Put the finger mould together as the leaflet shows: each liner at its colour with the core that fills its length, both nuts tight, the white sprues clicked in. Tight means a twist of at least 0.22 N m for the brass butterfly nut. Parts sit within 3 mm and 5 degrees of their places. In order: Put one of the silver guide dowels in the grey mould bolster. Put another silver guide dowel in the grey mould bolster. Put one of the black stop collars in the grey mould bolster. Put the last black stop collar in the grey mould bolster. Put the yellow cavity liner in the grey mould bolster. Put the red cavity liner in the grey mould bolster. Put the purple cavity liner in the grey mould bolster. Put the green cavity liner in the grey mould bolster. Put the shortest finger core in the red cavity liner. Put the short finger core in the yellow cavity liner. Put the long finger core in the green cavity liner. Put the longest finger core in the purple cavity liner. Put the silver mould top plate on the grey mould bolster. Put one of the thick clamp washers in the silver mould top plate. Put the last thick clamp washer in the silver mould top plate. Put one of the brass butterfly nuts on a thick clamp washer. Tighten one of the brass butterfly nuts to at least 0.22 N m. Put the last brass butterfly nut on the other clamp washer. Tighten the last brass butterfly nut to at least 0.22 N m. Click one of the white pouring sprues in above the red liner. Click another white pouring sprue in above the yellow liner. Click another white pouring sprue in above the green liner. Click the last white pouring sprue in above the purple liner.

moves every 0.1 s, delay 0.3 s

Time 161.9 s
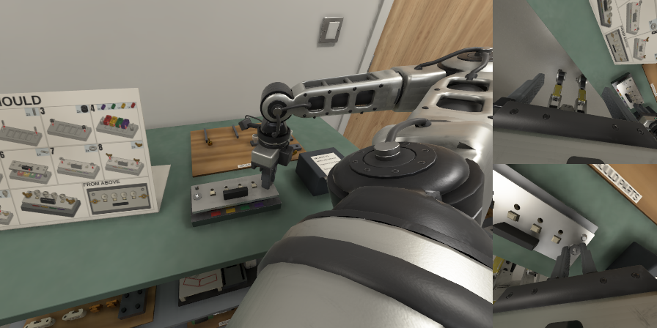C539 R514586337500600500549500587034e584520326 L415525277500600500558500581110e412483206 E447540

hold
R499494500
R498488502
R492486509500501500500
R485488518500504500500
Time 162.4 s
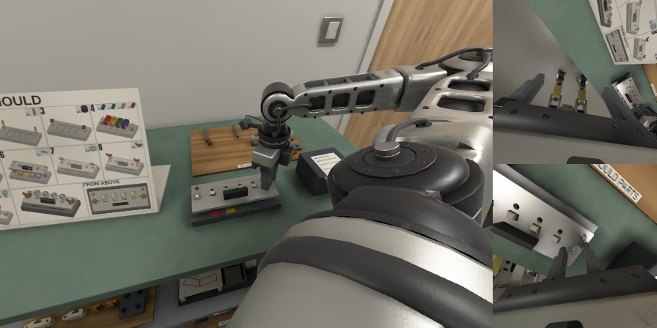C539 R514586337500600500549500587030e584520326 L415525277500600500558500581110e412483206 E447540

R476491528499508500500
R469494535500512500497
R467496539500514499507
R467497541500514500500
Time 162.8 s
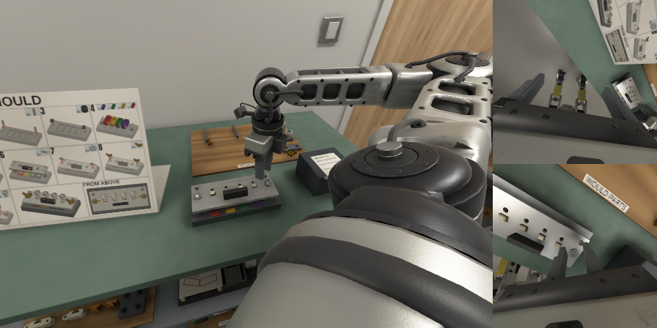C539 R507580345500600500555501584030e578524333 L415524277500600500558500581110e412483206 E447540

R467498543501514500500
R467498544501514500500
R467499544501514500500e456509515
R467500544501514500500e454505512
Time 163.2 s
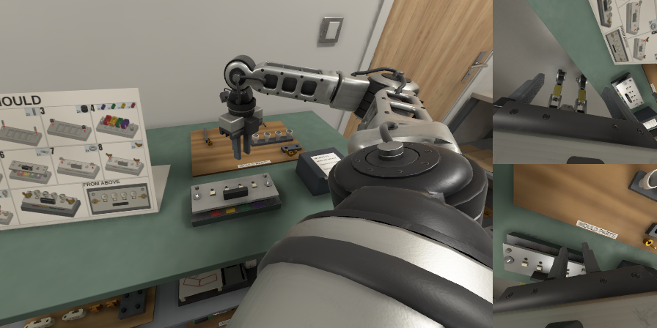C539 R494578360500600499570501572027e565531341 L415525277500600500558500581110e412483206 E447540

R468501543502514500500
R469504541502514500500
R471506537501513500500
R474509533501512500500
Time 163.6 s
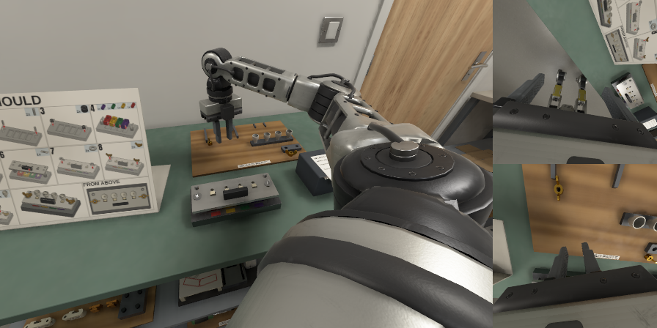C539 R477578381500600499585501553027e540537348 L415525277500600500558500581110e412483206 E447540

R481515527502508500500
R488518519502504500500
R494515511
R497511505
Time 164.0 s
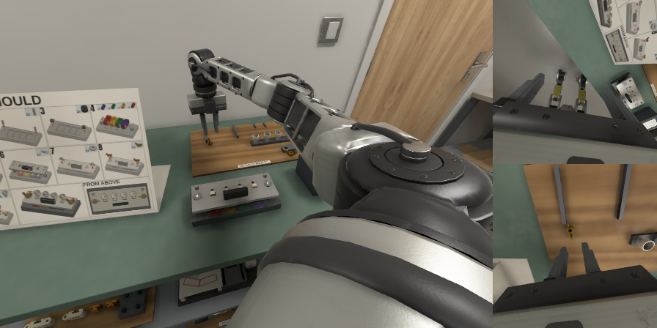C539 R466583395500600498593500538027e519536348 L415525277500600500558500581110e412483206 E447540

hold
R500502501
hold
hold
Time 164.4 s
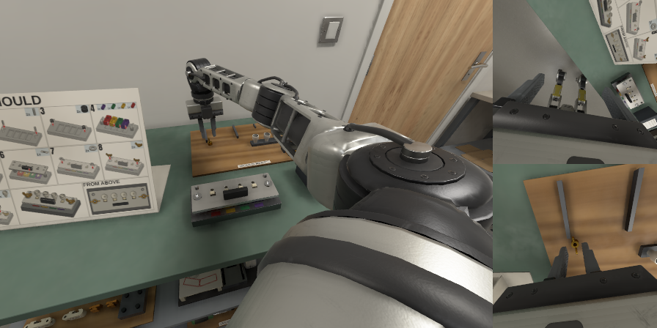C539 R464588398500600499593500536027e514537347 L415525277500600500558500581110e412483206 E447540

hold
R501504499500501500500
R501509498500502500500
R500513499
R500514499
R500511499
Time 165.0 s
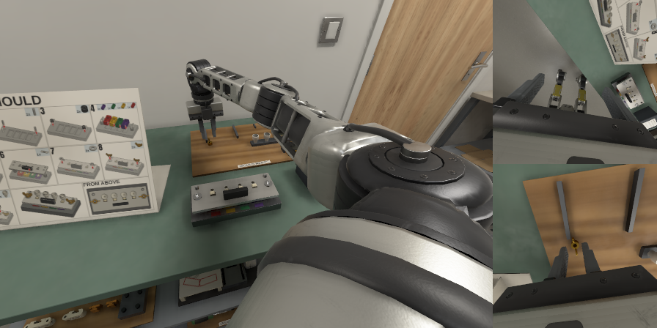C539 R464588398500600500593500536027e515538347 L415525277500600500558500581110e412483206 E447540

R500506500
hold
R500501500
R500500500500500500479
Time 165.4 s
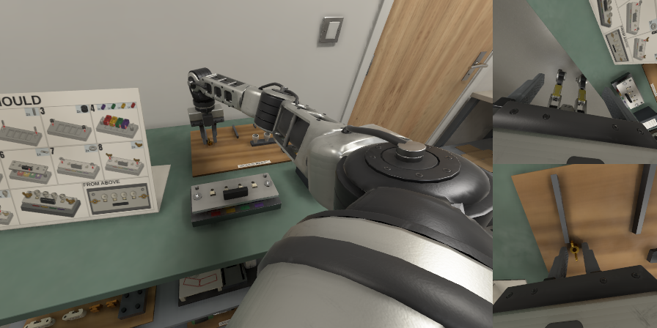C539 R464594397500600500594500535027e515540347 L415525277500600500558500581110e412483206 E447540

hold
hold
hold
hold
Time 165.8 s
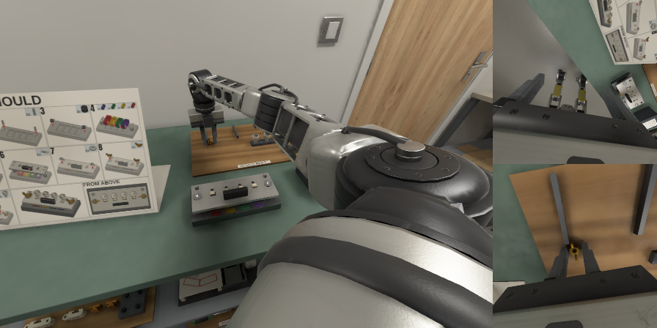C539 R464594397500600500594500535015e515541347 L415525277500600500558500581110e412483206 E447540

hold
R500492499
R501483498
R501477493500499500500
R500474487500497500500
R500476480500491500500
